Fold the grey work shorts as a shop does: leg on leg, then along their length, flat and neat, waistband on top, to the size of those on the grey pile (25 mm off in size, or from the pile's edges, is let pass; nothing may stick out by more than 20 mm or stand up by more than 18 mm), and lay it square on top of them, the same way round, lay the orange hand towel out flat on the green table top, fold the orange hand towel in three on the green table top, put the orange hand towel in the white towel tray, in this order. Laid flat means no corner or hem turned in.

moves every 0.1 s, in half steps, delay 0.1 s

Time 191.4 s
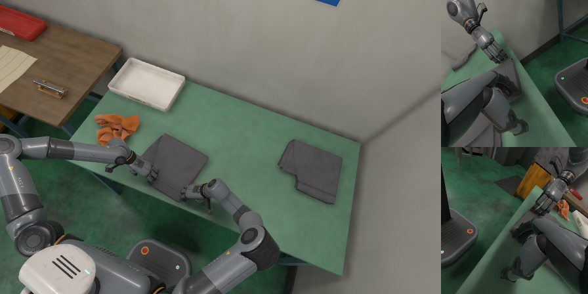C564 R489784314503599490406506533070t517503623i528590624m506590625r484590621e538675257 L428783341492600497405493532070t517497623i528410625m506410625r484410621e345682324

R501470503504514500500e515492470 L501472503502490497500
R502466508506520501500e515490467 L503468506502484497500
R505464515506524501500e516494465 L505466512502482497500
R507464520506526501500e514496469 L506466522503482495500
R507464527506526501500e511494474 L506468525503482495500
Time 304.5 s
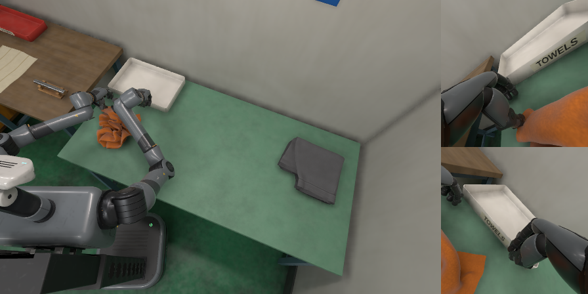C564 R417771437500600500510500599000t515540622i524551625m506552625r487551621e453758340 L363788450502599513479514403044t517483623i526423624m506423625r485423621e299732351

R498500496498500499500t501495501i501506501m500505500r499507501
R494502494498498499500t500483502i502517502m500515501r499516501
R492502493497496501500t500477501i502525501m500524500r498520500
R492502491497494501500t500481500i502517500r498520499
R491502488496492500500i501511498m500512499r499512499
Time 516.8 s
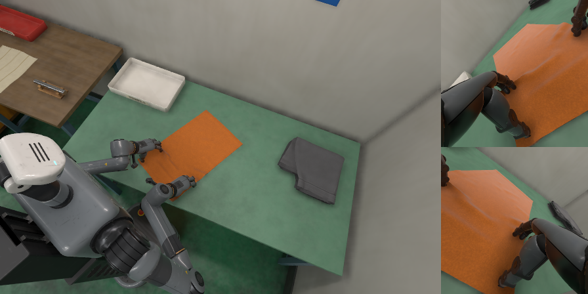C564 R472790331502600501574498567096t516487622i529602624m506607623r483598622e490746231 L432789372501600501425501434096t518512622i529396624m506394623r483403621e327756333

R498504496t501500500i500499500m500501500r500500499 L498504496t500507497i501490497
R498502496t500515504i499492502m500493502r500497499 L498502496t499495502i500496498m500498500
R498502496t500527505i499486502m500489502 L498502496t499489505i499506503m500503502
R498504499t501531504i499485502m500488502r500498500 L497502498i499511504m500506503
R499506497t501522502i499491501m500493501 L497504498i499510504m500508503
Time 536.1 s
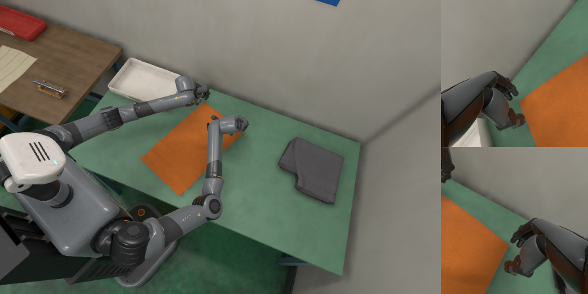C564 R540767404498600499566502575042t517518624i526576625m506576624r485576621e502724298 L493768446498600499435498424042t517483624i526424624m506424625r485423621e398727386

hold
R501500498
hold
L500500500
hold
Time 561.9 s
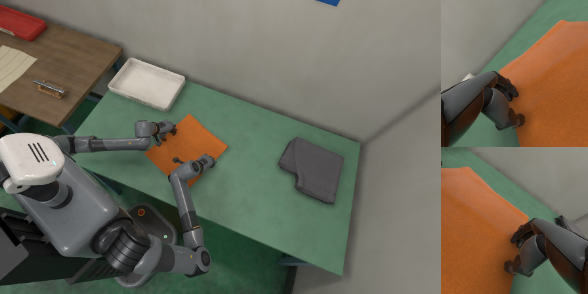C564 R498790359502600502566498575038t516519624i526574624m506573624r485573621e495748250 L452789400502600502434503425037t516482623i526428624m506428624r485427621e346754366

Rt500504500i500496500m500495500r500495500 Lt500496500i500504500m500504500r500505500
Rt500505500i500496500m500495500r500495500 L499510502t501495500i500505500m500504500r500505500
R500510500500500500500t500505500i500496500m500495500r500495500 L499510502502500501500m500504500r500505500
Rt500505500i500496500m500495500r500495500 Lt501495500i500505500m500504500r500505500
Rt501506499i500496500m500495500r500495500 L500510500t500495500i500505500m500504500r500506500
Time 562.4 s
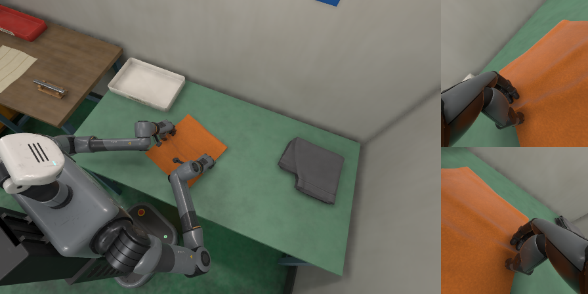C564 R498790359502600502566497575027t516524624i526569624m506566624r486565621e495748250 L452789400502600502434503425028t517479624i525434625m506434624r486435621e346754365

Rt501506499i500496500m500495500r500495500 Lt500494500i499505500m500504500r500506500
Rt500505500i500496500m500495500r500495500 Lt500494500i499506500m500504500r501506500
R501512498i500496500m500495500r500495500 Lt501494500i499506500m500504500r501506500
Rt500504500i500496500m500495500r500495500 L499510502500500500500t501494500i499506500m500505501r501506500
R501510498t500505500i500496500m500495500r500495500 Lt500494500i499507499m500505500r501506500
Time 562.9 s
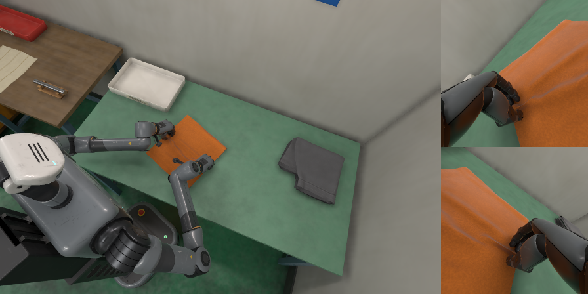C564 R498790359502600502566497575014t517530624i525562624m506558624r487556621e495748250 L452788400503600503434504425013t517472624i524442626m506441625r487446621e346754365

Rt500505500i500496500m500495500r500495500 Lt500493500i499508499m500505500r501506500
Rt500505500i500496500m500495500r500495500 L500510500500500500500t500493499i499508499m500506499r501506499
R501512498t500506500i500496500m500495500r500495500 Lt501497499i499507499m500505500
Rt500506500i500496501m500495500r500495500 Li500503499m500506500
Ri500496500m500499499 Lm500507499
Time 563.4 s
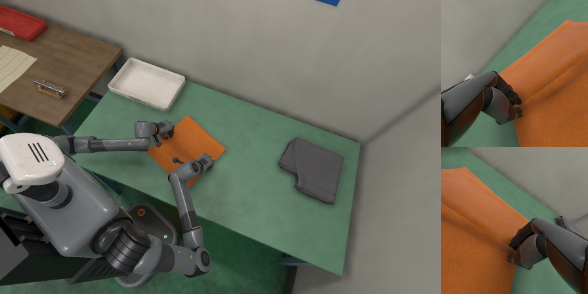C564 R498789359502600502566497575006t517534625i524558625m506554626r487549621e495748250 L452788401503600503434504425007t516470624i524446626m506446626r487452621e346754365

R501512498t500502499i499494500 Lt501492498i499506498m500503498
Ri499493499 Lt502482495i499512496m500505497
R501510498t501509497i500495498m500498499r500501500 Lt504472490i499518493m500507495
Rt502521494i499491496m500495498 Lt504471488i498519491m500508495
Rt504530488i499486493m500492496 L499510502
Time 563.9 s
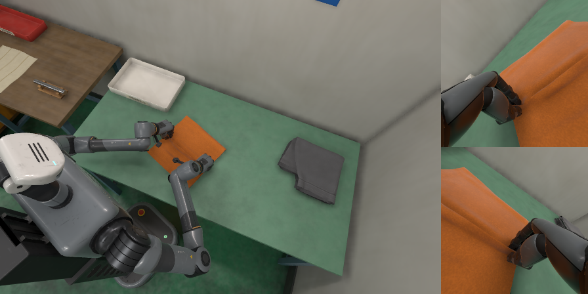C564 R498789359502600502566497575003t516536624i524555625m506555625r487548621e495748250 L452789400503600503434505425001t517466623i524449625m506448625r487452621e345754365

Rt504532486i499484493m500490496 Lm500509496
hold
hold
Lt504472489m500510495
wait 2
R501506498 L499506502i498520491
R502502501500500500500 L499502502
R503496502m500490495 L501496503
R503490502 L503490502499500502500t504472488m500511495
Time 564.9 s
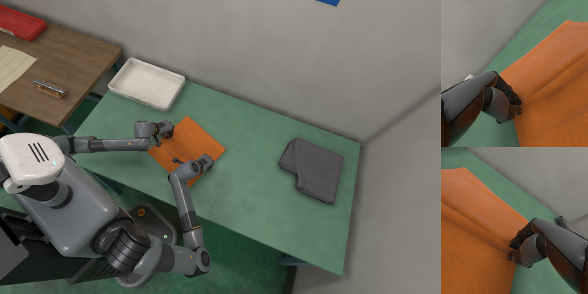C564 R498789359502600503566497575001t517537624i524555625m506556625r487548621e495748250 L452788401503600503434504425000t517465623i524449625m506448625r487452621e346754365

R502484504500502500500 L505482503
R503478506 L505478503501502503500
R506474510 L508474507t504471488
R509472512 L510472511499500502500m500511494
R513470517 L514468515
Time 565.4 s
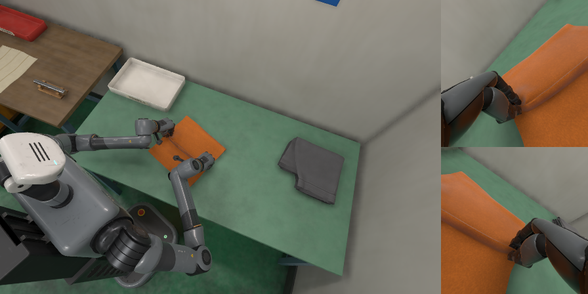C564 R500784360502600503566496575001t517538624i524555625m506556625r487548621e496747252 L453783402501600503434503425000t517465623i524449625m506448626r487452621e349753368

R516468521497500501500 L519466523
R522464526 L523466527i498520491
R525462528 L528464532499500502500
R527460530499500502500 L530460536
R529458531 L528458535497502501500m500512494
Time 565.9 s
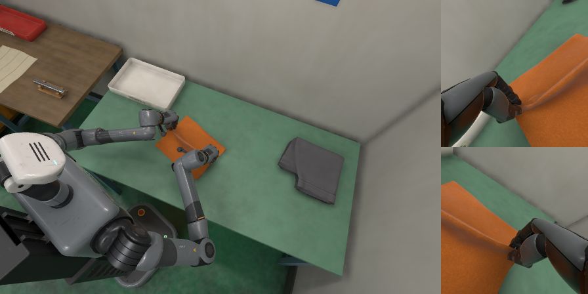C564 R505775367502600501566498575001t517538624i524555625m506556625r487548621e500744260 L459773409501600502434502425000t517465623i524449625m506448626r487452621e358750375

R529456531499502502500 L529456533
R527456530 L528458532
R525458528e518476533 L526458531t504470487
R525458528 L527458530
R523462525 L524462526
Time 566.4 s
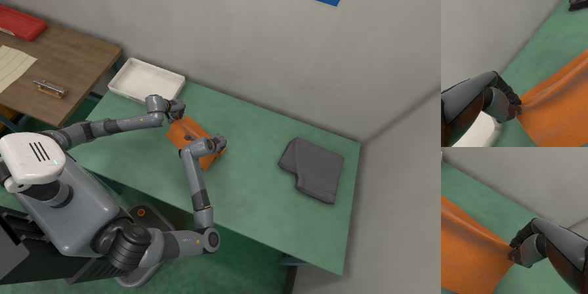C564 R513763375501600501567499574001t517538624i524555625m506556625r487548621e504738270 L467762417500600501433501426000t517465623i524449625m506448626r487452621e368745381

R518464524 L523466525500502500500
R517468522 L519470523
R516472521499500502500 L517472522
R513478517 L515476518
R513480514 L513480514
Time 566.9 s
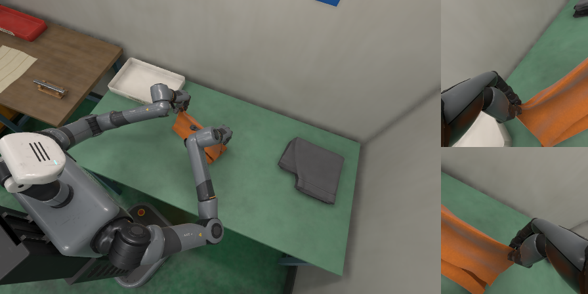C564 R518754382500600500567500574001t517538624i524555625m506556625r487548621e506734277 L473753424500600501432500426000t517465623i524449625m506448626r487452621e375740385

R510484511500502500500 L510484511499500502500
R508486509 L508486509
R506488506 L507488508
R506490506 L505492507
L502494504
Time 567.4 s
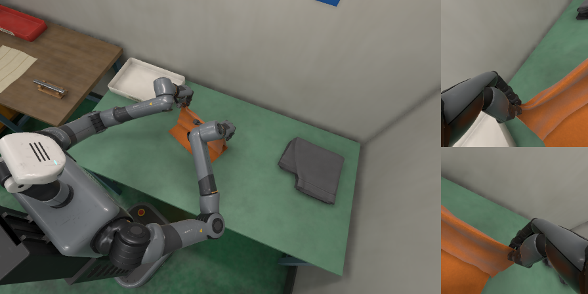C564 R520751384500600500568500573001t517538624i524555625m506556625r487548621e506732280 L475750427499600500432499427000t517465623i524449625m506448626r487452621e379737387

hold
hold
hold
R500498500 L500500500
hold
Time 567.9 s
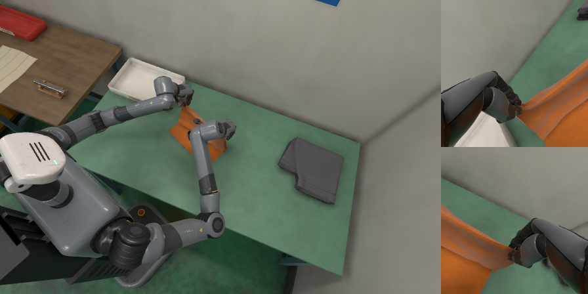C564 R521750384500600500568500573001t517538624i524555625m506556625r487548621e506732280 L476750427499600500432500427000t517465623i524449625m506448626r487452621e379737387

hold
hold
hold
hold
hold
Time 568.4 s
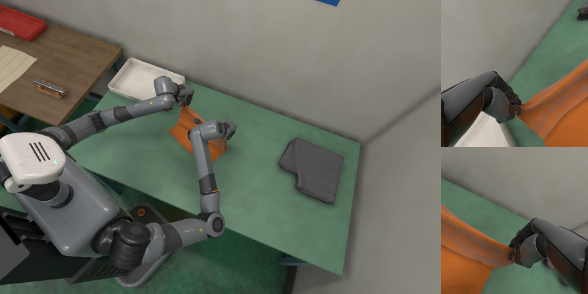C564 R521750384500600500568500573001t517538624i524555625m506556625r487548621e506732280 L476750427499600500432500427000t517465623i524449625m506448626r487452621e379737387

hold
hold
hold
hold
hold
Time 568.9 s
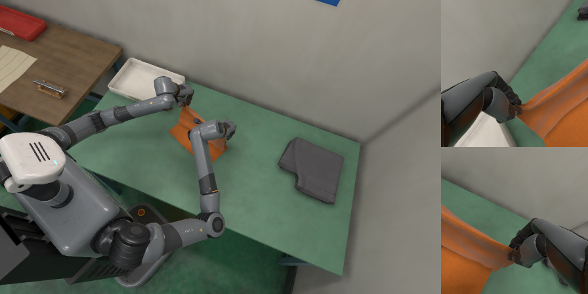C564 R521750384500600500568500573001t517538624i524555625m506556625r487548621e506732280 L476750427499600500432500427000t517465623i524449625m506448626r487452621e379737387

hold
hold
hold
hold
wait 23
R500502500501500498500 L500500500502500497500
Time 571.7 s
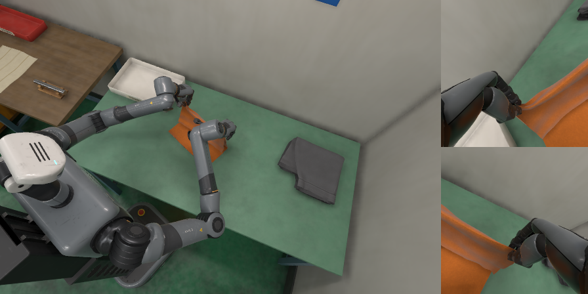C564 R521750384500600500568500573001t517538624i524555625m506556625r487548621e506732280 L476750427499600500432500427000t517465623i524449625m506448626r487452621e379737387

R500502500505500496500 L500502500505500496500e486502501
R498504499507500492500 L499504502508500493500
R498506499511500490500 L499504502509500492500
R500506500513500489500 L500508500512500488500
R500508500514500487500 L500510500515502486500
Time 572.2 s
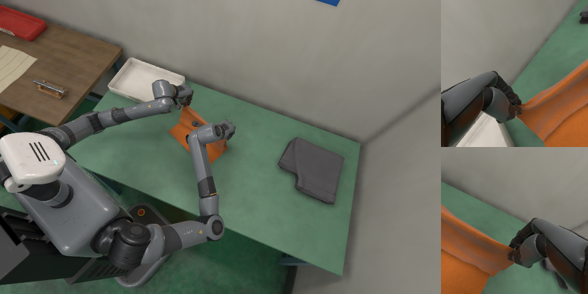C564 R521752385509599509567488573001t517538624i524555625m506556625r487548621e506734277 L476751428508599509433512427000t517465623i524449625m506447626r487452621e374739386

R502510501518500485500 L500512500519502483500
R500512500520502482500 L501510503520500482500
R500512500520502482500 L501512503520500482500
R499512502520500482500 L501512503520500482500
R499512502519500483500 L502512501517500482500
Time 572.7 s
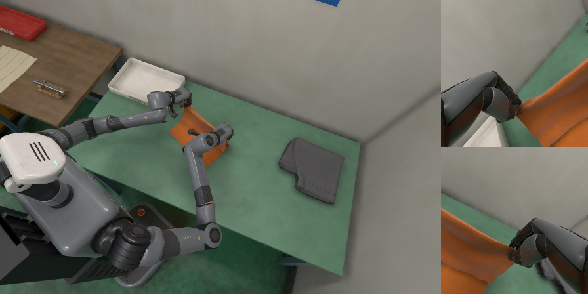C564 R521754385523594524564466569001t517538624i524555625m506556626r487549621e503739269 L477754429523594525436534431000t517465623i524449625m506447627r487452621e366745381

R500512500517500487500 L502510501516500484500
R502510501514500487500e495508481 L499510502514500487500
R502508501511500490500 L499510502511500490500
R500506500508500493500 L500506500508502493500
R500504500506500494500 L500504500506502494500
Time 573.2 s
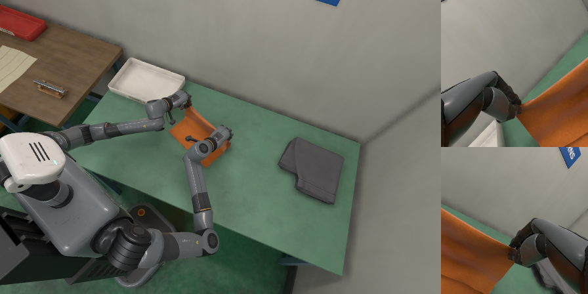C564 R522756386533588535560452564001t517539624i524555625m506557626r487549621e501742265 L477756429533588535440548436000t517464623i524449625m506447627r487452621e362749376

L500502500
R500500500501500498500 L500502500501500498500
hold
hold
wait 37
R498500496499500502500 L499500497
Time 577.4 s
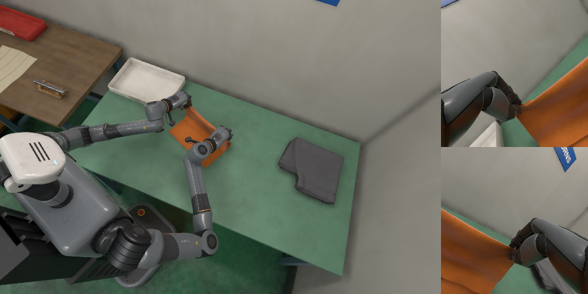C564 R522757386534587536559450564001t517539624i524555625m506557626r487549621e501743265 L477756429535587536441550437000t517464623i524449625m506447627r487452621e362750375

R496502495498500503500 L496500495499500502500
R495502493496500502500 L492500493495500504500
R493502492495502504500 L492500493494500506500
R492502491494502506500 L491502492494500506500
R490504489493500508500 L490504489494500506500
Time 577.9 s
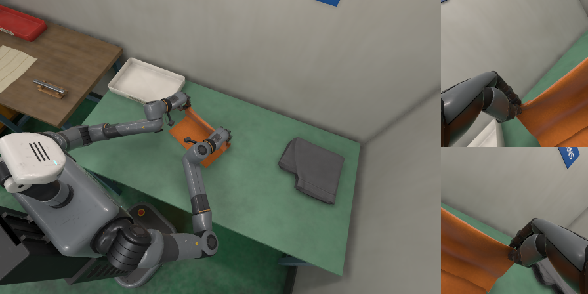C564 R520758384531590532562456565001t517539624i524555625m506556626r487549621e501743264 L475757427531590532439545435000t517464623i524449625m506447627r487452621e361749376

R487504486493500508500 L487504486493500508500
R486506485492500507500 L486506485492500509500
R486506485491500508500 L486508485491500508500
R486508485491500508500 L486508485492500507500
R486508485492500507500 L486506485493500508500
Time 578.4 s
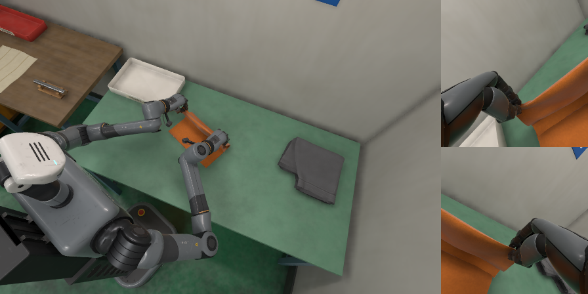C564 R516759380524593526564464568001t517538624i524555625m506556625r487549621e501743263 L472759424525593526436536432000t517464623i524449625m506447627r487452621e359749376

R487508486493500508500 L487506486493500508500
R489506487494500506500 L490506489494500506500
R490506489495500504500 L492506491495500504500
R491506492495500504500 L492506491495500504500e494496506
R492506493495500504500 L492504493495500504500
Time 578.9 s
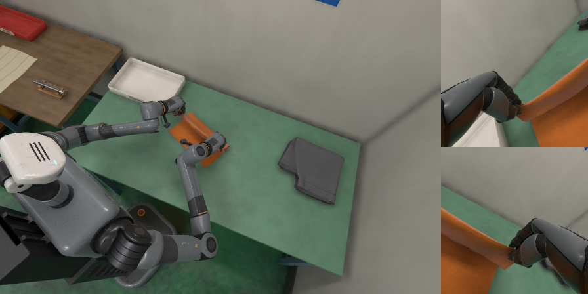C564 R513761377520596521566471569001t517538624i524555625m506556625r487549621e500743262 L469760420520596521434529431000t517464623i524449625m506447627r487452621e358749376

hold
L498500499
L501500498
hold
hold
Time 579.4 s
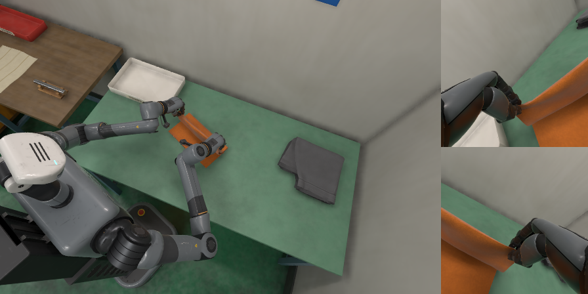C564 R513762376519596520566473570001t517538624i524555625m506556625r487549621e500744262 L468761420519596520434528430000t517465623i524449625m506447627r487452621e358748377

hold
hold
hold
R498504496 L497504498
R494508494 L494508494
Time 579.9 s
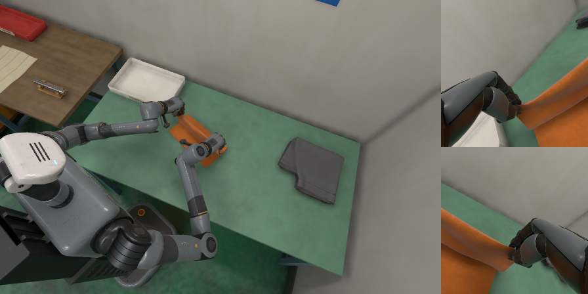C564 R512762376519596520566473570001t517538624i524555625m506556625r487549621e500744262 L468761420519596520434528430000t517465623i524449625m506447627r487452621e358749377

R492510491 L492512491
R490512489e500500488 L490514489
R489516487 L488516488
R487518486501502498500 L487518486
R484522484 L484522484501500498500
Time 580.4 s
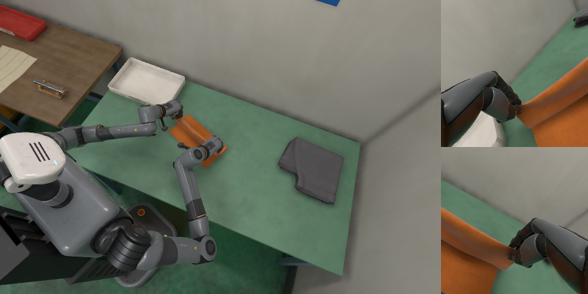C564 R509766373520596521567472569001t517538624i524555625m506556625r487549621e499745259 L465766416519596520434528430000t517464623i524449625m506447627r487452621e354750374

R482524483 L482524483501502498500
R482528480 L480528479
R480530479501500498500 L479530476
R476532477 L477532475501500498500
R476532477501502498500 L477532475
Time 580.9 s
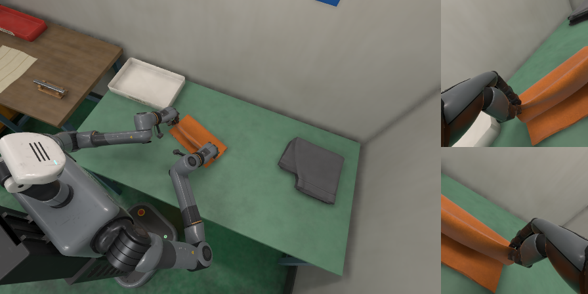C564 R504774368520596521566471569001t517538624i524555625m506556625r487549621e495748253 L460773411521596521434529431000t517464623i524449625m506447627r487452621e347753368

R478530478504502498500 L476532477503502499500
R478532478 L478530478504502498500
R480530479501500498500e493504477 L480528479
R482526480502500497500 L480526479501500498500
R484522484 L482522483501500498500
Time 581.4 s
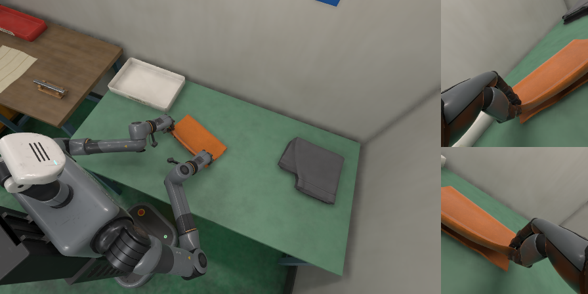C564 R498782362523594523566467567001t517538624i524555625m506556625r487549621e492750247 L454781405523595523434532432000t517464623i524449625m506447627r487452621e339754360

R486520485 L485520486501500498500
R486518487501500498500 L488518488503500499500
R490514489 L490516489
R492512491 L490512489501500498500
R493510492 L492510491
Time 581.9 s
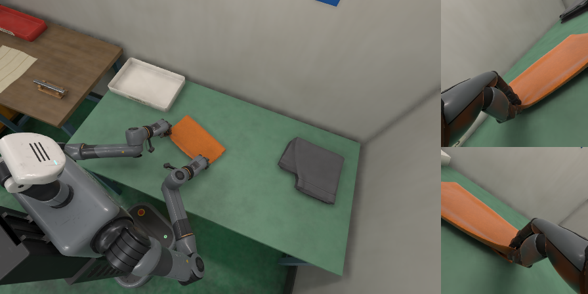C564 R495786359524594524566466567001t517538624i524555625m506556625r487549621e489751243 L451785402524594524434534433000t517464623i524449625m506447627r487452621e335755356

R496506495
hold
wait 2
Rt504529487 Lt504472488m500512493
Rt502516494i500494497m500499498r499509501 Lt502484494i500506498m500502497r499491502
Rt500490500i501513500m500511499r498523502 Lt500509500i501484501m500487499r498477503
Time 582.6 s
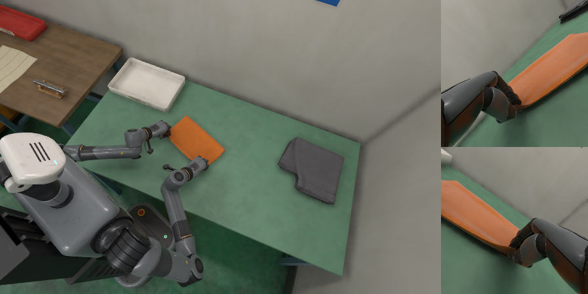C564 R495786358524594524566466567001t517538624i524555625m506556625r487549621e489751243 L450785402524594524434534433000t517464623i524449625m506447627r487452621e335755355

Rt500473500i502526500m500523500r497534501 Lt500527501i503469500m500472499r497469501
Rt500468500m500521500r498523499 Lt500530501i503468498m500475499
Rt500478500i502518500m500514500 Lt500520500i502481499m500486499r499489498
Rt500491499i501508499m500509499r499506498 Lt500506499i501492499m500492499r499492498
Rt500498500 Li500498500
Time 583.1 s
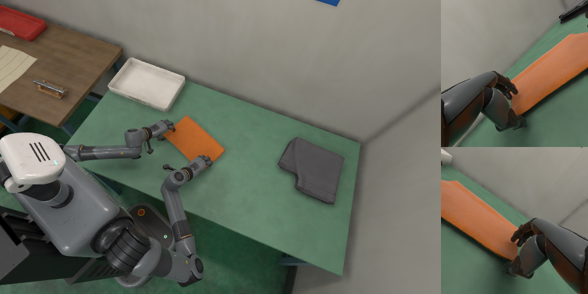C564 R495786358524594524566466567058t517509624i527584625m506582625r484582621e489751243 L450785402524594524434534433058t517492624i527416625m506418625r484419621e335755355

Rm500503500r500503500
hold
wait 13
R500494500 L500494500
R500488500 L500488500e497494510
R500482500 L500482500
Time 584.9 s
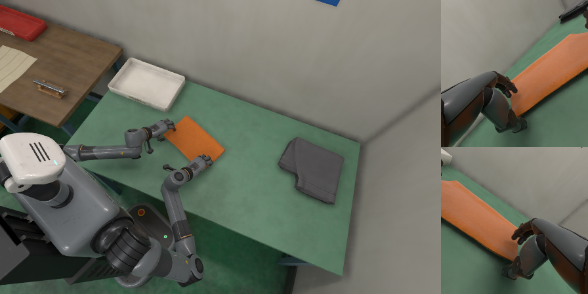C564 R495786358524594524566466567061t517508624i527585624m506585625r484585621e489751243 L450785402524594524434534433060t517492623i527415625m506415625r484415621e335754356

R500478500 L500480500
R500476500 L500476500
R500474500 L500472500
R501470503496502507500 L502470501494500506500
R501468503488502512500e516494523 L503468502487500514500
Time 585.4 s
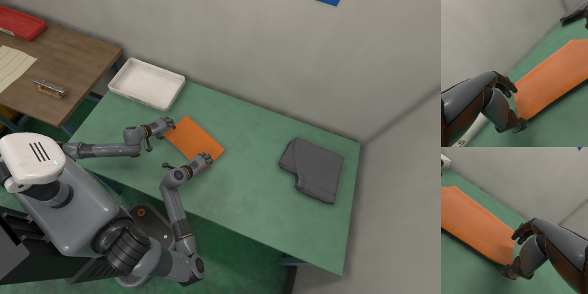C564 R495779358522595523567468567061t517508624i527585624m506585625r484585621e490751244 L450778402523595523434532432060t517492623i527415625m506415625r484415621e335753359

R498468508484500516500 L508468502484500516500
R499470509481500517500 L512470500481500517500
R497472510483500518500i500499500 L514472496483500518500
R497474510485500514500 L512474495484500516500
R497480510486498513500 L511480497486500513500
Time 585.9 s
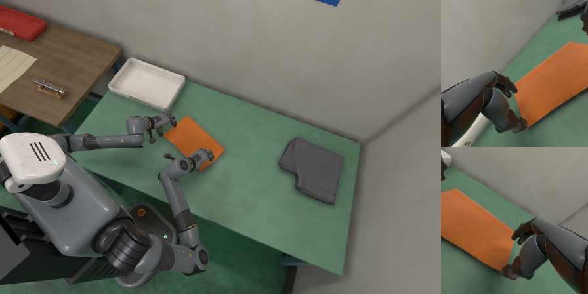C564 R494771360508599508570489570060t517508624i527585624m506585625r484585621e493750254 L453770401508599508430511429060t517492623i527415625m506415625r484415621e346752369

R497484510488500512500 L509484496488502512500
R497488510491500508500 L508486498492500509500
R496490507494500506500 L506488497493500508500
R498494503496500502500 L504494498e510494511
R500498500499500502500 Le500494507
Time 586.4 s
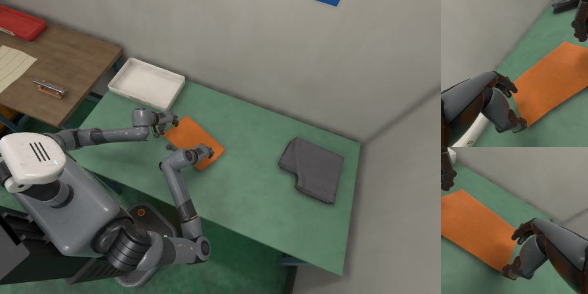C564 R493768362500600501571499571060t517508624i527585624m506585625r484585621e494749260 L454767400500600500429500429060t517492623i527415625m506415625r484415621e352751373

hold
R501500498500500500500
Rt500497500i500503500m500503500r500503500 Lt500502500i500498500m500498500r500498500
R502502501 L502502501t500503500i500497500m500497500r500497500
R502506504t500498500 L502506504
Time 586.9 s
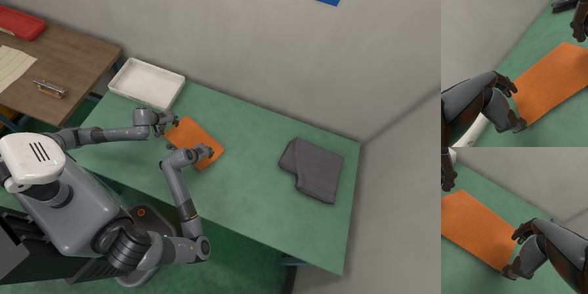C564 R493769362500600500571500571065t517506624i527587624m506588625r484588621e494749260 L454768400500600500429500429064t517494623i527413625m506413625r484413621e352750373

R504508505 L504508505
R504510505 L506510506
R506512506 L508512507501500498500
R507516508501500498500 L508514509
R508520509 L508520509
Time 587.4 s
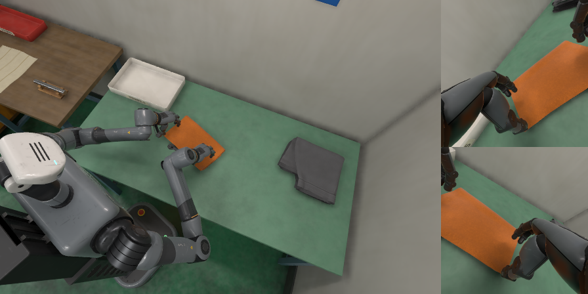C564 R495772364500600501571499571065t517506624i527587624m506588625r484588621e494749261 L456771402500600501430501429065t517494623i527412625m506412625r484412621e353750373

R510524511 L510524511501500498500
R510528511501500498500 L510528511
R508530509 L508530509501500498500
R508530507 L507530508
R506530506503500499500 L505530507501498498500
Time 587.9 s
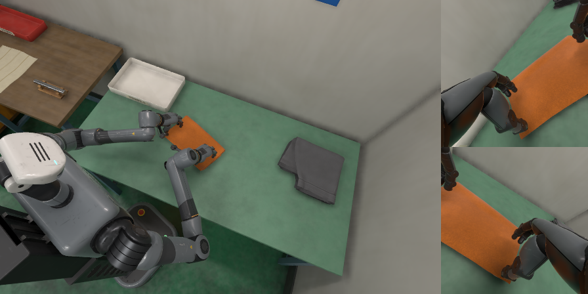C564 R497780366502600501570498571065t517506624i527587624m506588625r484588621e493750261 L459779405501600501430502429065t517494623i527412625m506412625r484412621e354751372

R504530505e500500496 L506528506
R502528504 L504528505501500498500
R502522504501500498500 L502524504
R502522501 L501522503
R502516501 L502516501
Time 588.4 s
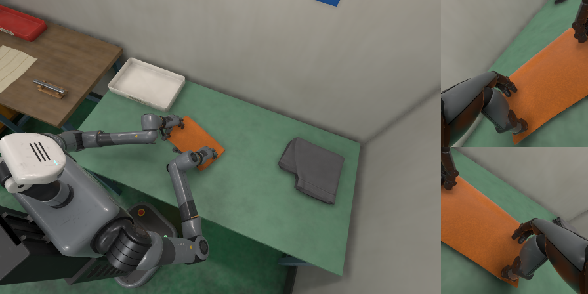C564 R498787367503600502570497571065t517506624i527587624m506588625r484588621e492750260 L460785406502600502430503429065t517494623i527412625m506412625r484412621e353752370

R500512500 L502514501
R500510500 L500510500
R500508500 L500508500
R500506500
hold
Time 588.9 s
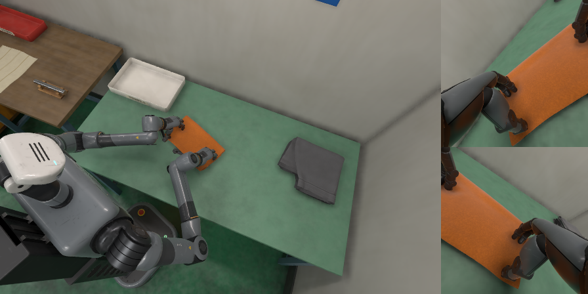C564 R498788367503600502570496571065t517506624i527587624m506588625r484588621e492751259 L460787406503600502430503429065t517494623i527412625m506412624r484412621e354753370

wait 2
R500506500i500501501 L500506500
Rm500501500 L500508500
R500508500t501499500 L500508500
Ri500501500 L500508500m500499500
R502510501 L502510501
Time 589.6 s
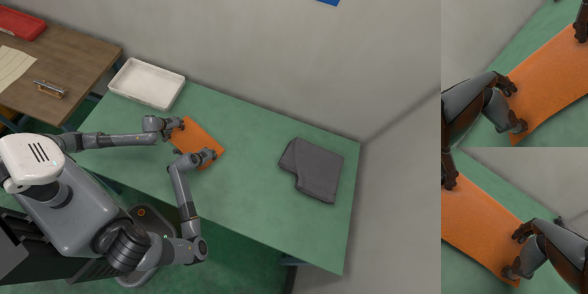C564 R498789367503600503570496571065t517506624i527587625m506588624r484588621e492751259 L460787406503600502430504429066t517494623i527412625m506412624r484412621e353753370

hold
R500510500 L500510500
hold
Ri500502499 Lt501500501m500500501
R502510501 Li500501500
hold
Rt500498500
Rt500502499i500497500m500498500r500498500 Lt500498500i500503500m500501500r500504500
Rt500504500i499494500m500495500r500495500 L502512501t500488499i499508500m500504499r501506500
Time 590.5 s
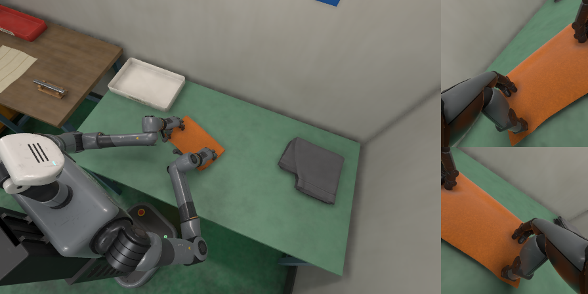C564 R498789367503600503570496571065t517506623i527587624m506587624r484588621e492751259 L460788406503600503430504429065t517494624i527412625m506412625r484413621e353753369

R500512500t500505500i499494500 Lt501477498i499514500m500507499
Rt500506500i499494500m500495500r500495500 Lt502471496i499518499m500510499r500505500
Rt500506500i499494500m500495500r500495500 L497512501t502475494i499518497m500512499r501508500
R500512500500500500500r500495500 L497512501499500502500t502481494i499518496m500514499r501511500
Rt500505500i499495500m500496500r500495500 Lt501487496i499515497m500512499r501512500
